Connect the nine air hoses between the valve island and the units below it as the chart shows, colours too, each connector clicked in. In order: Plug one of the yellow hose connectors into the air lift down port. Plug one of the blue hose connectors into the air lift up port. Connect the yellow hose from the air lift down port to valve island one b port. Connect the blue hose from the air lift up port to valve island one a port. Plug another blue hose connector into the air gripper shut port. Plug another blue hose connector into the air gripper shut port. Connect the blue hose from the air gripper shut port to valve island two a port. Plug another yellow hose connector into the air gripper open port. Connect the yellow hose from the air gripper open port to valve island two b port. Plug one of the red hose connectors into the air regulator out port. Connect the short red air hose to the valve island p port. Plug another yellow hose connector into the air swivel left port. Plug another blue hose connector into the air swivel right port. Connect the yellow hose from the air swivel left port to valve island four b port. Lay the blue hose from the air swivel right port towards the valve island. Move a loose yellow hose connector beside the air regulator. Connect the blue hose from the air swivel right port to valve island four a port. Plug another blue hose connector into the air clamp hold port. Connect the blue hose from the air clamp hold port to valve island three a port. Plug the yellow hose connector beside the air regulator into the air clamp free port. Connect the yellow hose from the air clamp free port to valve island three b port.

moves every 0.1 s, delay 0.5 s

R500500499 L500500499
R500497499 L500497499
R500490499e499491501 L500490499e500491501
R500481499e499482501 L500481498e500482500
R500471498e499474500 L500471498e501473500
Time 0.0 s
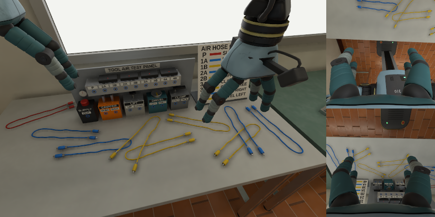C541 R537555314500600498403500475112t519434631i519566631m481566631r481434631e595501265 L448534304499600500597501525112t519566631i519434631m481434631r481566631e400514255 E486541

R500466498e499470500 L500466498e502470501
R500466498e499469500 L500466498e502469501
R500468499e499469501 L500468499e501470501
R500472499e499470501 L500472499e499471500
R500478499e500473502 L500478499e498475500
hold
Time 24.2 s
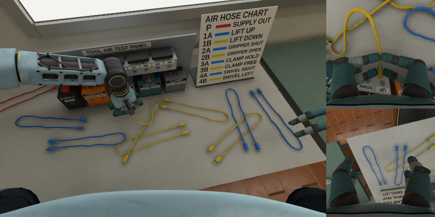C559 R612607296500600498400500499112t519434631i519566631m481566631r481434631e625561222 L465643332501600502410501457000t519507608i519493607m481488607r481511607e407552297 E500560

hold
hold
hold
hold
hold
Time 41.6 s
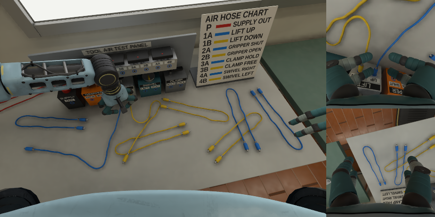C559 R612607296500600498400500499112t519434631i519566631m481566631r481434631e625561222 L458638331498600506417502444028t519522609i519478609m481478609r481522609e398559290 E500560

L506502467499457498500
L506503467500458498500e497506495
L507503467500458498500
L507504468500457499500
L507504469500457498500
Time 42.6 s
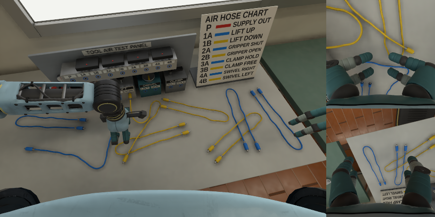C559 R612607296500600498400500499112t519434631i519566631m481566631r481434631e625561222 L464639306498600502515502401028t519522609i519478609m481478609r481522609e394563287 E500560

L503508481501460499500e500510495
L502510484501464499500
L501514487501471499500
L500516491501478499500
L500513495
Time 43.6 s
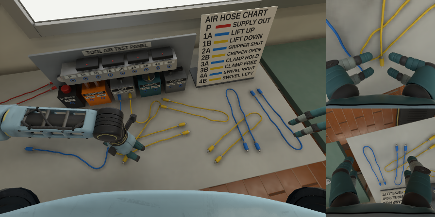C559 R612607296500600498400500499112t519434631i519566631m481566631r481434631e625561222 L468646292500600502591501458028t519522609i519478609m481478609r481522609e393573282 E500560

L499511498t500495500i500505500m500505500r500495500
L499521497500499500500
L499528496t500495500m500505500
L499527497t500495500i500505500m500505500r500495500
L500522498t500495500i500505500m500505500r500495500
L500517499t500495500i500505500m500505500
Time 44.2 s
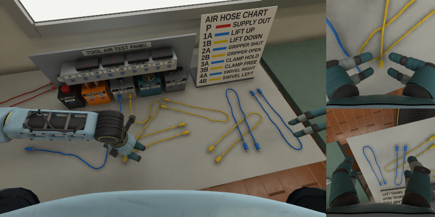C559 R612607296500600498400500499112t519434631i519566631m481566631r481434631e625561222 L468647292500600502593501462028t519522609i519478609m481478609r481522609e394574281 E500560

L500511499t500495500i500505500m500505500r500495500
L499511500t500501500i500505500m500500501r500495500
Lt500501501i500505500
L498510500i500505500r500501500
Lt500502502i500505500m500499501
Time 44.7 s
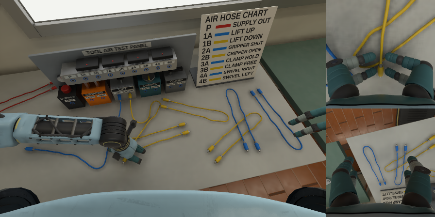C559 R612607296500600498400500499112t519434631i519566631m481566631r481434631e625561222 L468656291499600502593501463014t519514609i519484609m481485609r481516609e395578281 E500560

L498508500i500505501
L498505500i500505500m500498502
L498500500t500503503i500504501e499497502
L498494500i500505501
L498486500t500500501i500502498m500501501r500498499
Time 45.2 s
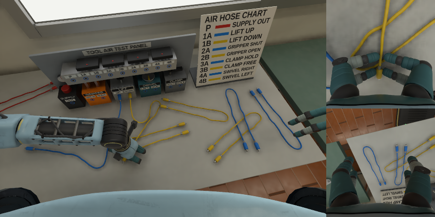C559 R612608297500600498400500499112t519434631i519566631m481566631r481434631e625561223 L468657292499600503593502463006t519513607i519491609m481484607r481511608e395579281 E500560

L499477500t500496498i500508492m500508496r500491494
L500470500t500491494i500512487m500514491r500486490
L500469499t500490494i500513487m500514490r500486490
L500473498i500512489
L499481498500500500500t500492496m500512492r500489492
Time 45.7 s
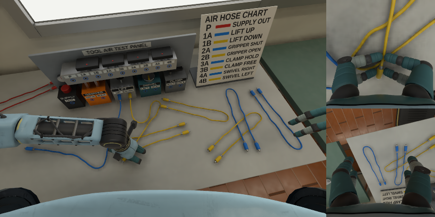C559 R612607296500600498400500499112t519434631i519566631m481566631r481434631e625561223 L468656291500600502593501463002t519514607i519496610m481484607r481513609e395578281 E500560

Lt500494497i500510492m500509494r500491494
Lm500509494
Lt500493496i500511490m500510493r500490493
Li500512490m500511493r500489493
Lt500492495i500512489m500511492r500489492
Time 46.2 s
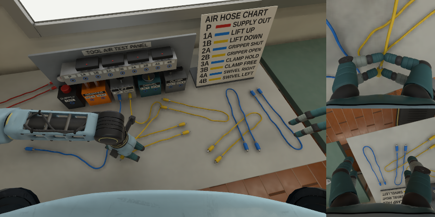C559 R612607296500600498400500499112t519434631i519566631m481566631r481434631e625561222 L468647291500600502593501463000t519512606i519498608m481487607r481509606e393574281 E500560

L499499500500501500500i500513488m500512491r500488491
L498495503500507500500t500491494m500513491
L495490507499514500500
L491486513499524500500e495482503
L488484517498533501500r500487490e494480503
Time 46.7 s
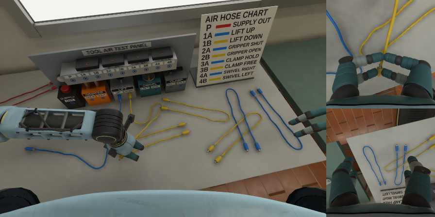C559 R612607296500600498400500499112t519434631i519566631m481566631r481434631e625561222 L468644291500600502593501463000t519512607i519498608m481487607r481509607e393574281 E500560

L486483521498539501500e495479503
L486482523498542502500e495480503
L486483524499543502500i500514488
L486483525499544502500
L486483525500544502500
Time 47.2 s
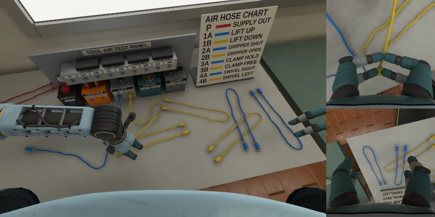C559 R612607296500600498400500499112t519434631i519566631m481566631r481434631e625561222 L467642293500600502588501453000t519512607i519498608m481488607r481509607e392571281 E500560

L486482525500544502500
L486482524500544502500
L485483524500544502500
L485483525500544502500
L485482525500544502500
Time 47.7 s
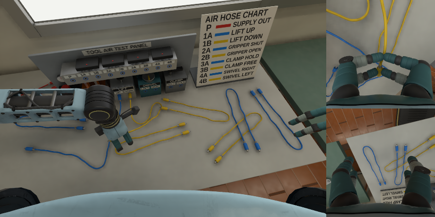C559 R612607296500600498400500499112t519434631i519566631m481566631r481434631e625561222 L462636301498600500551501414000t519512607i519499608m481488608r481508607e391564282 E500560

L485481524500544502500e498485500
L485481523501544502500
L484481521501544502500
L484480521502544502500
L484480521502544502500
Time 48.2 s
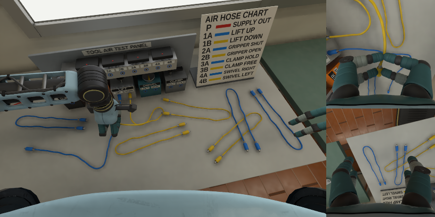C559 R612607296500600498400500499112t519434631i519566631m481566631r481434631e625561222 L456629311496600501496501400000t519512607i519499608m481488607r481508607e389559282 E500560

L484481521502544502500
L485482521502542502500
L486485520502539501500
L488489519502533501500
L490493517502526501500
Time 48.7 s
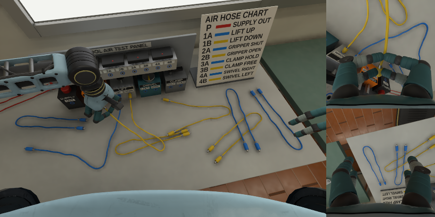C559 R612607296500600498400500499112t519434631i519566631m481566631r481434631e625561222 L450622320496600505441501419000t519512607i519499608m481488607r481508607e388554281 E500560

L493496515501517501500
L495498513
L497499510e503495505
L498499508e503496504
L498499505
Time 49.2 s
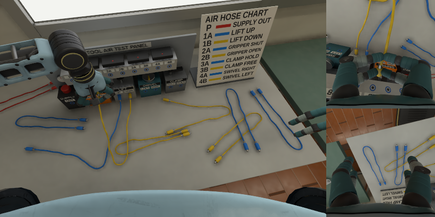C559 R612607296500600498400500499112t519434631i519566631m481566631r481434631e625561222 L445616328498600509408501461000t519512607i519499608m481488607r481508608e386552279 E500560

L499499502501500500500
L499500500
hold
hold
hold
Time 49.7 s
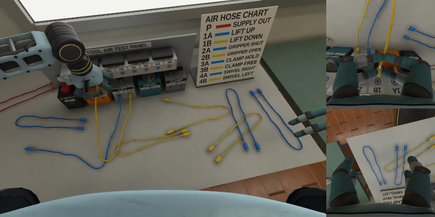C559 R612607296500600498400500499112t519434631i519566631m481566631r481434631e625561222 L443615334498599510403501475000t519512607i519499608m481488607r481508608e387551280 E500560

hold
L498508493499501499500
L496519486498502499500
L491537480496504499500
L486553478495504499500
L483564477494504498500
L483570478494503498500
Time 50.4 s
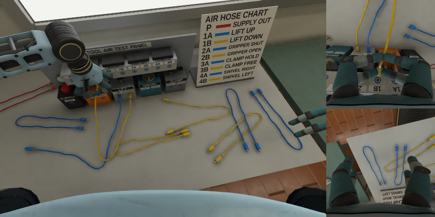C559 R612607296500600498400500499112t519434631i519566631m481566631r481434631e625561222 L443615335498599511403501475000t519512608i519499608m481488607r481508608e387551280 E500560

L488568483495502498500e503520500
L493564488496501499500
L497553493
L498541496498500500500
L499526498
